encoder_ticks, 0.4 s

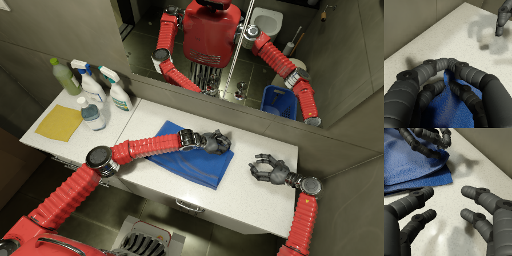R joints 78 62 -54 59 -52 81 -163, 642 -426 81, 34 78 -53, 91 -40 0, 35, tips 18 -26 147, 18 26 147, -18 26 147, -18 -25 147. L joints 94 -8 -83 53 -101 38 -82, 691 -276 75, 43 -71 -55, -83 -55 7, 0, tips 19 4 147, 18 -5 147, -18 -9 149, -18 7 148. Torso joints 315. Camera 257 -206 922, 48 11 -87, 32 -95 5
2935,2749,1428,2722,1456,2969,199,35,18,-26,147,18,26,147,-18,26,147,-18,-25,147,3119,1955,1108,2653,899,2475,1114,0,19,4,147,18,-5,147,-18,-9,149,-18,7,148,315

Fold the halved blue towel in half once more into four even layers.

2935,2749,1428,2723,1456,2969,199,35,18,-26,147,18,25,147,-18,26,147,-18,-26,147,3140,1960,1086,2681,857,2478,1152,0,19,-24,130,18,33,120,-18,33,120,-18,-33,120,315
